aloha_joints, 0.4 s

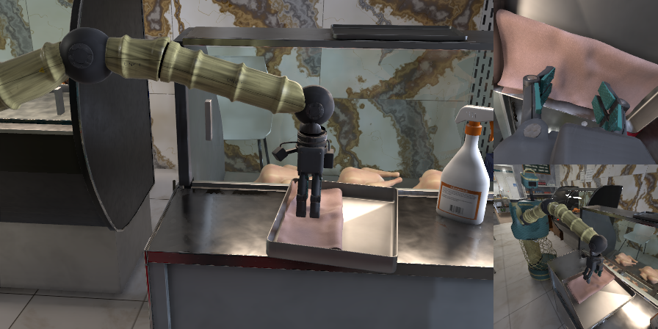R joints 118 30 -28 42 12 -73 6, 828 -809 926, 0 0 -100, -75 -67 0, 79. Torso joints 531. Camera -3 -1589 1493, 59 71 -39, 77 -64 0
[2.067, 0.527, -0.487, 0.728, 0.214, -1.282, 0.103, 0.71, 0.531]

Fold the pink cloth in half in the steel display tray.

[2.026, 0.541, -0.473, 0.707, 0.225, -1.259, 0.122, 0.71, 0.531]
